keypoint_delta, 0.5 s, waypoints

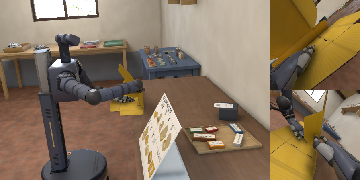R -27 673 1846, 0 96 27, 1 -27 96, 42, tips 59 93 70, 28 144 96, 4 156 100, -17 146 96, -40 123 85. L -147 783 1997, 36 93 -4, -92 37 10, 30, tips 55 -104 74, 27 -144 97, 4 -154 102, -18 -145 97, -40 -123 85. Base. Camera 1517, -2 31 95, 100 6 0

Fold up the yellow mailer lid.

R466529512496497465503518459t500500500i499497504m500500500r500501499l500500500 L504503501496500500489506501t500500500i500501501m500506505r500500500l500500500 B500500500
